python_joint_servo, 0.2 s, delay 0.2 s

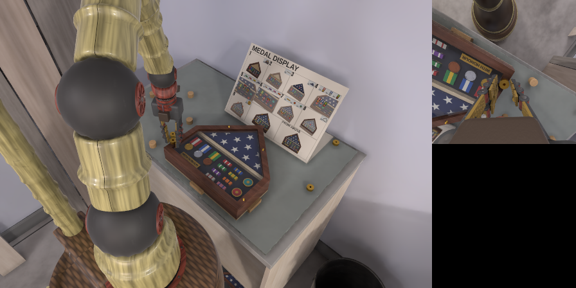R joints -41 18 34 103 0 25 -168, 404 322 106, 1 0 -100, -48 88 0, 31. Torso joints 340. Base. Camera -62 -291 909, 51 44 -74, 65 -76 0
arm.servo_j([-0.710, 0.308, 0.592, 1.793, -0.003, 0.436, -2.928])
arm.gripper.move(0.031)
torso.move(0.340)
base.move(0.000, 0.000, 0.000)

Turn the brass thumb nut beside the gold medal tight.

arm.servo_j([-0.709, 0.308, 0.592, 1.793, -0.002, 0.437, -2.929])
arm.gripper.move(0.018)
